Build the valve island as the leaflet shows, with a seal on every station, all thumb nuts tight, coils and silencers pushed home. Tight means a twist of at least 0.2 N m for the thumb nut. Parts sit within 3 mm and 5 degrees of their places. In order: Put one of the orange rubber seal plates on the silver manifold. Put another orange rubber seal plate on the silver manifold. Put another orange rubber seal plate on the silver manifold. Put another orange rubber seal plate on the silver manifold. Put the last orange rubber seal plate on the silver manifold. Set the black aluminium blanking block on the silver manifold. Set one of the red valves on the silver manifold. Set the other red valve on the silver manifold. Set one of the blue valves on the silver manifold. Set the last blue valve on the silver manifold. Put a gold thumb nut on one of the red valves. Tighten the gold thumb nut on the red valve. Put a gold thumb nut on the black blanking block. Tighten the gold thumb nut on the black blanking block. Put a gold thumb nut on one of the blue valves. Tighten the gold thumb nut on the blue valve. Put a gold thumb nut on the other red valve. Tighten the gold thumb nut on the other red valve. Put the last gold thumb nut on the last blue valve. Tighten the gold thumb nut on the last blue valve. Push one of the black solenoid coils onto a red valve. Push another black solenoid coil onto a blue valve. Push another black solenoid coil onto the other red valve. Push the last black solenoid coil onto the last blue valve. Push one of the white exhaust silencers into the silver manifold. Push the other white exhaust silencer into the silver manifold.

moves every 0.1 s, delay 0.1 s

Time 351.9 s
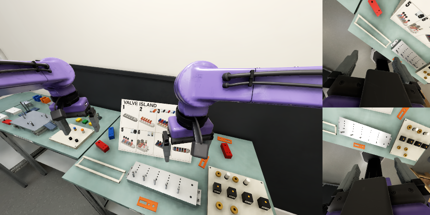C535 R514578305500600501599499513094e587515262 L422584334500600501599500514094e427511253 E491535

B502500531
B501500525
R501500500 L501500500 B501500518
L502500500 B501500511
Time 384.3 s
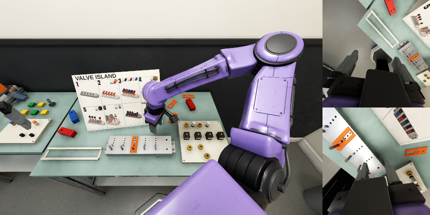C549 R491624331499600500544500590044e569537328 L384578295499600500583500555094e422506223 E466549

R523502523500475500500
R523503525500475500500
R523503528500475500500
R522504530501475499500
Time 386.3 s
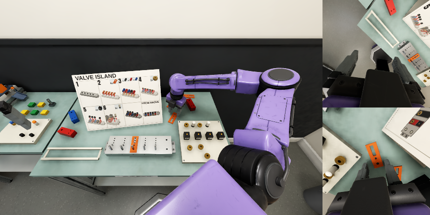C549 R515642364500600499417500555044e586561328 L384578295499600500583500555094e423506223 E466549

R500512499500493501500
hold
hold
R500500500500500500500
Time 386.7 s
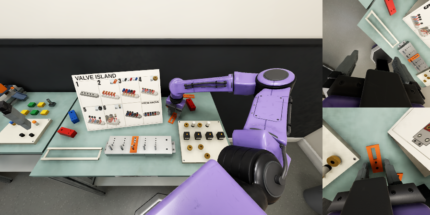C549 R515646364499600499412499548044e586561328 L384578295499600500583500555094e423506223 E466549

hold
hold
R500501500500500500503
R500502500500500500495
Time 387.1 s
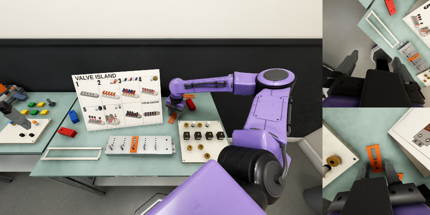C549 R515646364499600499413499548047e586561328 L384578295499600500583500555094e423506223 E466549

R500504500500500500496
R500505500
R500506500500500500496
R500506500500500500495
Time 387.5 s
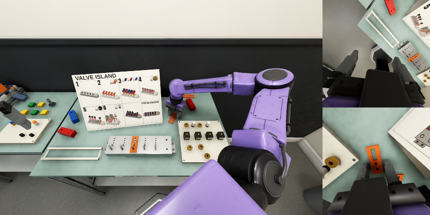C549 R515648364499600499412500548039e585561329 L384578295499600500583500555094e422506223 E466549

R500506500
R500506500
R500505500
hold
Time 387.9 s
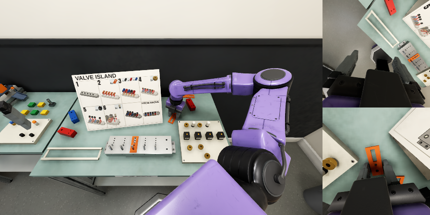C549 R515649364499600500413499548038e584562329 L384578295499600500583500555094e422506223 E466549

hold
hold
R501504500500500500496
hold
R500504501500500500496
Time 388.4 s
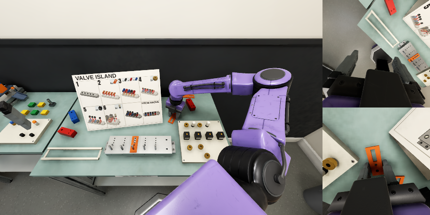C549 R515649364499600500413500548034e584562330 L384578295499600500583500555094e422506223 E466549

hold
R500504501500500500496
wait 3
R500502500500500500507
R500501500
R500499500
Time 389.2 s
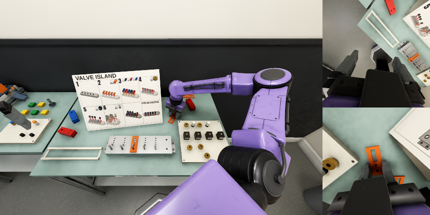C549 R515649364499600500413500548032e584562329 L384578295499600500583500555094e422506223 E466549

R500497500
R500494500
R500491500
R500489500
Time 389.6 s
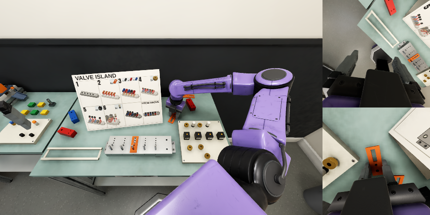C549 R515648364499600500413500548032e585561329 L384578295499600500583500555094e423506223 E466549

R500488500
R500486499
R500484499e506502497
R500482500
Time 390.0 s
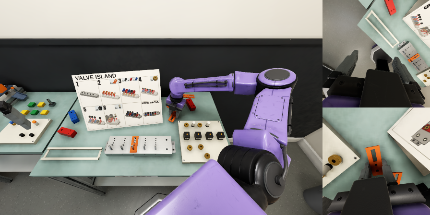C549 R515644364499600500413499548032e586561328 L384578295499600500583500555094e422506223 E466549

R500482500
R500483501
R500484500
R500487500
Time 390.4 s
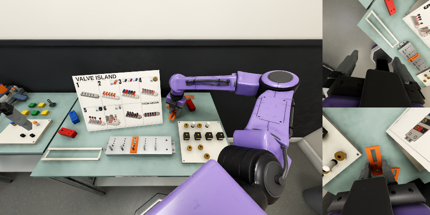C549 R515639364499600500413499548032e588562327 L384579295499600500583500555094e422506223 E466549

R500490500
R501494500
hold
R500499500
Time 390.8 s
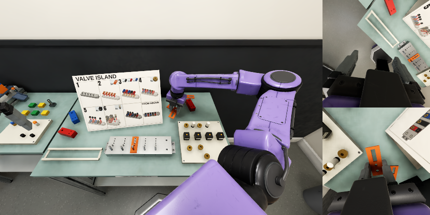C549 R515637364499600500413500548032e588562327 L384579295499600500583500555094e422506223 E466549

hold
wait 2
R500495498500504500500
R500490497500508500500
R500484495500513500500
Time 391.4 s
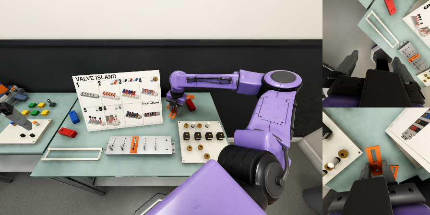C549 R515635364499600500414499551032e589562326 L384579295499600500583500555094e422506223 E466549

R500481492500517500500
R499482490500520500500
R499487489500521500500
R497492487499522500500
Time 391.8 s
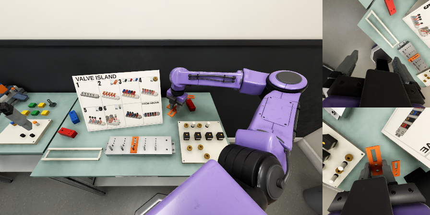C549 R515630362499600500424499566032e590561325 L384579295499600500583500555094e422506223 E466549

R495495486499522500500
R493496484500522500500
R490496483500522500500
R488497481500522500500
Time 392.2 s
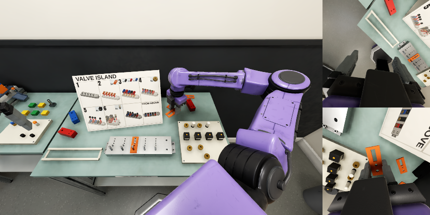C549 R513628358499600500443499582032e590560324 L384579295499600500583500555094e422506223 E466549

R485497480499522500500
R484497479499522500500
R482498478500521500500
R480498477500521500500
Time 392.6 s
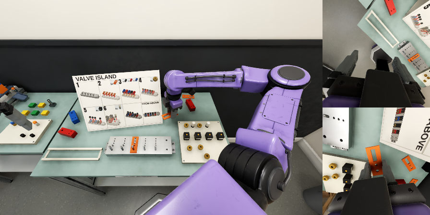C549 R508628352499600500465500594032e588557325 L384579295499600500583500555094e422506223 E466549

R479498477500521500500
R479498478500522500500
R479499478500522501500
R478499478500522501500e479484505
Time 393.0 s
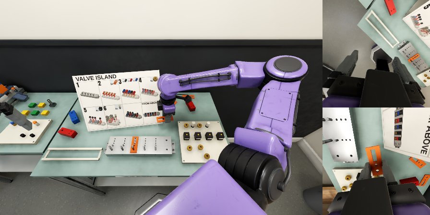C549 R501627344500600501491499600032e581549328 L384579295499600500583500555094e422506223 E466549

R477498478499522501500
R477498479499522500500
R477498480500522500500
R478499481500522500500
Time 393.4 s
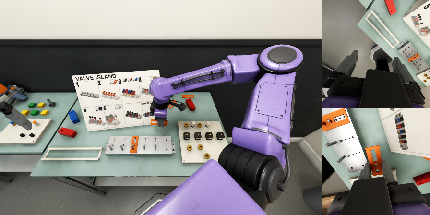C549 R495626338500600501513500599032e576544329 L384579295499600500583500555094e422506223 E466549

R478500482500522500500
R478499484500522501500e473485501
R477499485500521501500
R475500485500521501500
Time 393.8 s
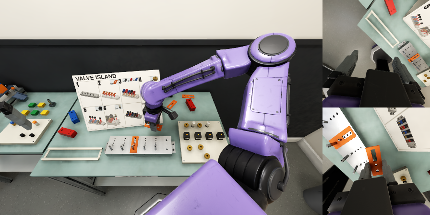C549 R487626332500600501540499592032e564537330 L384579295499600500583500555094e422506223 E466549

R473500484499522500500
R471501484500522500500e464486498
R470500484500522500500
R468500485500522501500
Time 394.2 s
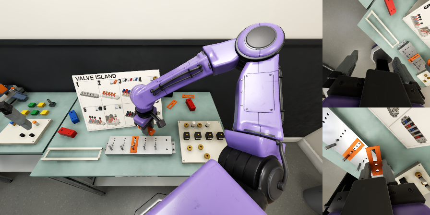C549 R478626328500600501561499579032e552531329 L384579295499600500583500555094e423506223 E466549

R467501485500522501500
R466502486500521501500
R466502485500521501500e460492492
R467502485500522501500
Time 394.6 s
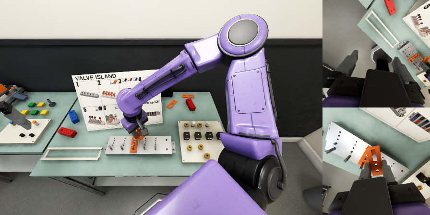C549 R467626323500600501578499562032e539527327 L384579295499600500583500555094e423506223 E466549

R469502486500522500500
R471502487500522500500
R473503488500522500500
R476503490500522501500e474498489
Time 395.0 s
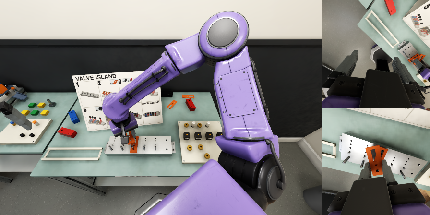C549 R458627319501600501591499541032e527526323 L384579295499600500583500555094e423506223 E466549

R479503492500522501500
R483503494500521501500
R487503495500521501500
R492504496500520500500
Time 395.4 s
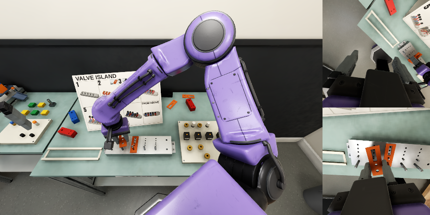C549 R452628316501600501598499518032e520525319 L384579295499600500583500555094e423506223 E466549

R496504498500517500500
R498505499500513500500
R500505500500510500500
hold
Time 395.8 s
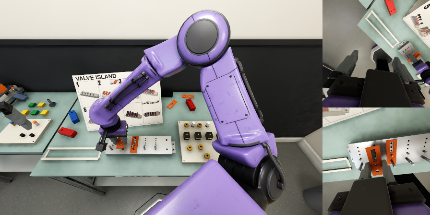C549 R451630316501600501600499502032e518524317 L384579295499600500583500555094e423506223 E466549

hold
hold
hold
R500502500e501503503
R500503500
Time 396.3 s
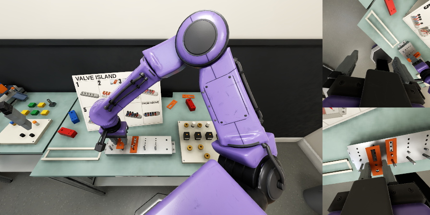C549 R451630316501600501600499498032e517524316 L384579295499600500583500555094e422506223 E466549

R500504500
R500504500
R500505500
R500506500
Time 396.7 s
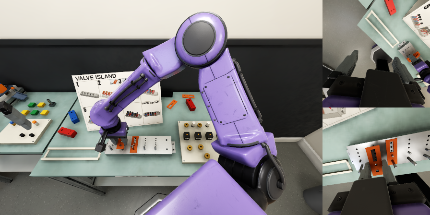C549 R451632316501600501600499498032e517525317 L384579295499600500583500555094e423506223 E466549

R500507500
R500508500
R500510500
R500511500
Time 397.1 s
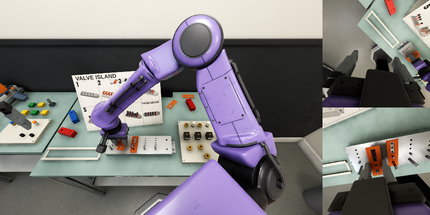C549 R451634316501600501600499498032e515526317 L384579295499600500583500555094e423506223 E466549

R500512500
R500511501
R500510501
R501508501
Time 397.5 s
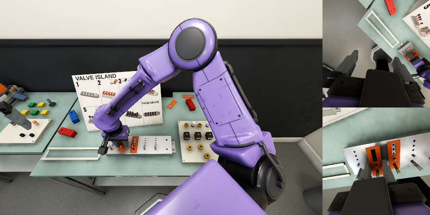C549 R451638316501600501600499498032e513527318 L384579295499600500583500555094e423506223 E466549

R500507501
R500507501
R500507501
R500507501
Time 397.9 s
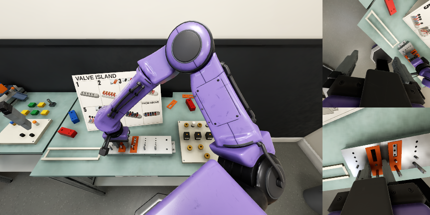C549 R451640316501600501600499498032e512528318 L384579295499600500583500555094e422506223 E466549

R500506501
R500505501
hold
R500502501500500500515
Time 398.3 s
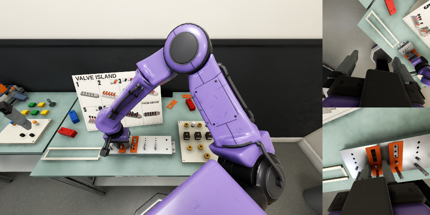C549 R451642316501600501600499498032e511529318 L384579295499600500583500555094e422506223 E466549

R500501500500500500509
R500501500500500500497
hold
R499501500500500500497
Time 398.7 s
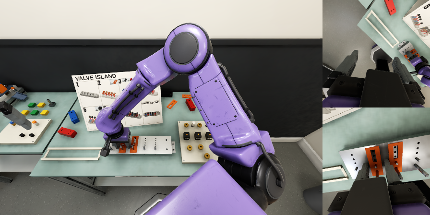C549 R451642316501600501600499498044e511529318 L384579295499600500583500555094e422506223 E466549

hold
hold
L500500500
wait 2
R500489500e507496501
R500477500
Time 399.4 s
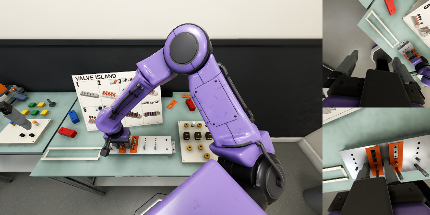C549 R451642316501600501600499498041e512529318 L384579295499600500583500555094e422506223 E466549

R501466499500499500500
R503463500500496500500
R507469500500489500500e523490503
R512477503500482500504
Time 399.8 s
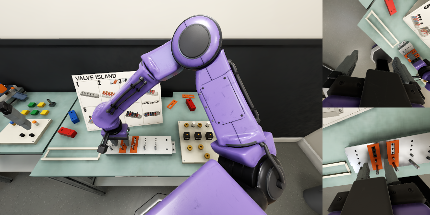C549 R452632316500600501600500501041e518524317 L384579295499600500583500555094e422506223 E466549

R519485507500478500500
R526490511500476500500
R534492514500476500497
R541492516500475499500e547503515
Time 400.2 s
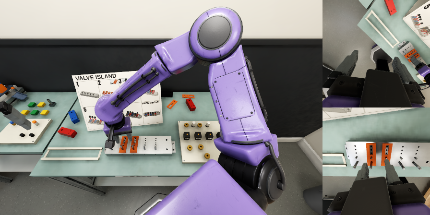C549 R458626318500600501597500524043e529524321 L384579295499600500583500555094e423506223 E466549

R545493517500475499500
R548494518500475499500
R549495521500475500500e559512511
R550495523500476500500
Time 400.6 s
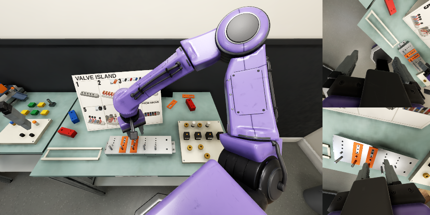C549 R472624324500600501587500550042e546526325 L384579295499600500583500555094e422506223 E466549

R548497524500476499505
R546499524500476499500e556523504
R542500524500475499500
R539501524500475499497
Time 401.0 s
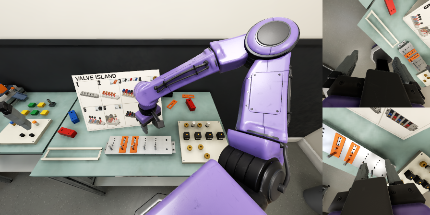C549 R487623332499600501570500572047e565533327 L384579295499600500583500555094e422506223 E466549

R537501525500475499500
R536501527501475499500e542529496
R536501529501475499500
R536501532501476499500
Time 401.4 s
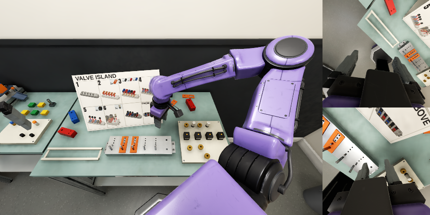C549 R497623338499600500550500587044e576539326 L384579295499600500583500555094e422506223 E466549

R536502534500476499500
R535502536500476499500
R533503537500475499500e524532493
R531503538500475499500
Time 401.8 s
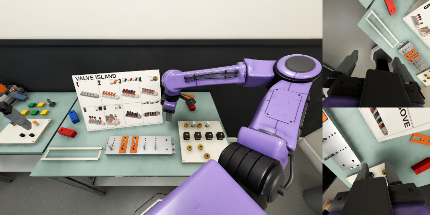C549 R509624350499600500521500598044e589552323 L384579295499600500583500555094e422506223 E466549

R527503538500475499500
R523503538501476499500
R517504538501476500500
R512505538501476500500
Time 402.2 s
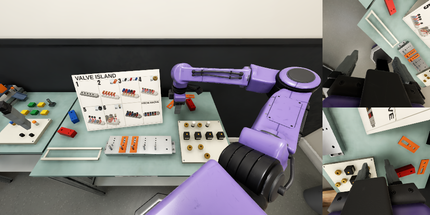C549 R517624362499600500493500600044e592557322 L384578295499600500583500555094e422506223 E466549

R507506539500475500500
R502507539500475499500
R497509540501475500500
R493511539501476500500
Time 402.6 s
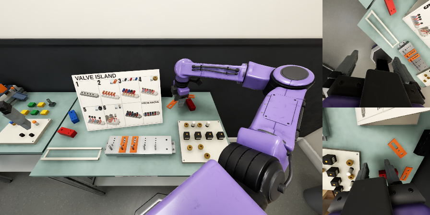C549 R520626372499600499470500595044e588556325 L384578295499600500583500555094e422506223 E466549

R491514538501476500500
R490518536501476500500 L500500500
R491522532501475500500
R491525527501476501500
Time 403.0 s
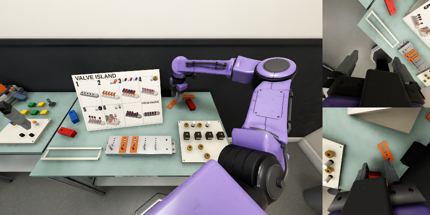C549 R517631386500600499442500582044e577554332 L384578295499600500583500555094e423506223 E466549

R493530520501480501500
R494534513501484501500
R496532508501489501500
R498527505501492500500
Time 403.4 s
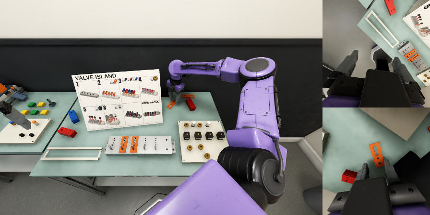C549 R515641392499600499425500567044e571557336 L384578295499600500583500555094e423506223 E466549

R499517503
R500509502
hold
R500501500
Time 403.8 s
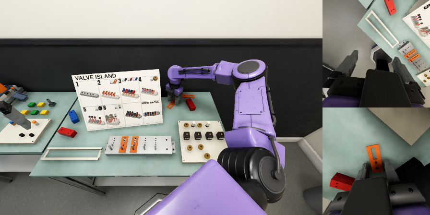C549 R515646393500600500422500563044e569559337 L384578295499600500583500555094e423506223 E466549

hold
hold
R500501499500500500503
R500502498500500500497e503504500
R500504498
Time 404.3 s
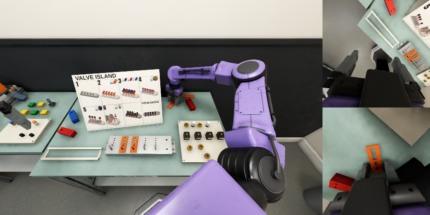C549 R515647392499600500422500563045e569559337 L384578295499600500583500555094e423506223 E466549

R500506498500501500500
R500507499500501500497
R499506499
R499505500
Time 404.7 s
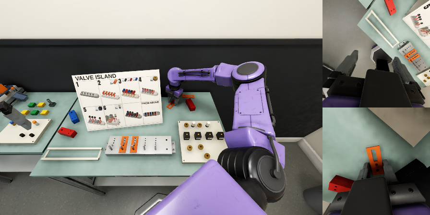C549 R515649392499600500423500563038e569561337 L384579295499600500583500555094e422506223 E466549

R500504500
hold
hold
hold
R500502500500500500497
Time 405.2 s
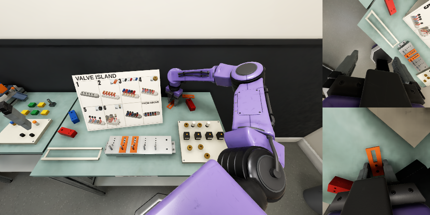C549 R515650392499600500423500563038e569561337 L384579295499600500583500555094e423506223 E466549

hold
R500502500500500500497
hold
R500502500500500500497
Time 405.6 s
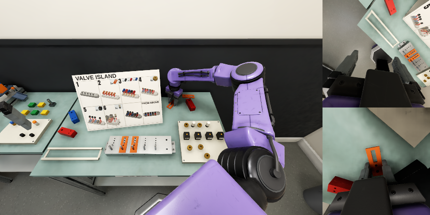C549 R515650392499600500423500563032e569561337 L384579295499600500583500555094e422506223 E466549

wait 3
R501501500
R501499500
R500497500
R500494500
R499491500
R500490500
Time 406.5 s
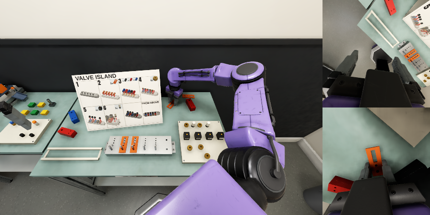C549 R515649392499600500423500563032e569560337 L384579295499600500583500555094e422506223 E466549

R500488500
R500486500
R500483500
R501482499
